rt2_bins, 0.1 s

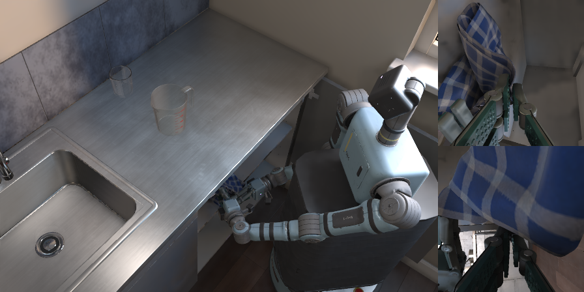R 445 -130 548, 91 40 -14, -13 -5 -99, 3. L 492 -133 636, 17 -94 -31, 6 -30 95, 2. Camera 675 782 2090, -11 -61 -78, -99 13 4

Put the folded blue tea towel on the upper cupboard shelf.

0 127 130 125 129 128 129 245 128 128 128 128 128 128 255
